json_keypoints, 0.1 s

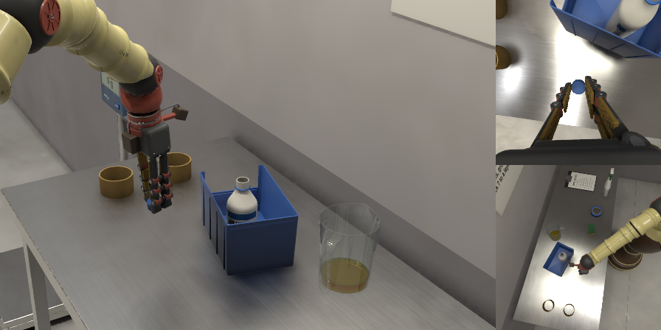R 594 507 136, 10 6 -99, 18 -98 -4, 30. Camera 81 -655 845, 48 75 -45, 85 -53 2
{"arm": {"points": [582.1, 499.3, 254.9, 590.0, 531.0, 136.8, 598.8, 482.1, 134.7]}}

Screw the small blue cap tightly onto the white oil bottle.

{"arm": {"points": [593.2, 481.9, 298.4, 609.4, 511.5, 181.7, 616.6, 474.2, 179.4]}}
